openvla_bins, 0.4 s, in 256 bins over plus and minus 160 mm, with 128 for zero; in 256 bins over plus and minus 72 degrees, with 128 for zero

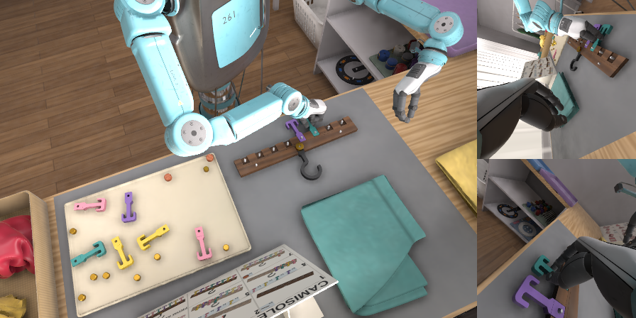R 227 -112 1044, 8 49 87, 93 -36 12, 0, tips 17 37 124, 17 56 125, 7 45 63. L 455 -118 887, 21 83 51, 86 -41 31, 10, tips 15 -34 124, 21 -59 125, 4 -59 125. Base. Camera 880, -5 -49 -87

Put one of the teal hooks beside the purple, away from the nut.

128 128 128 128 128 128 6 125 111 133 126 144 134 128 128 128 128 128 128 128 128 128 28 128 128 128 128 128 128 128 128 128 128 128 128
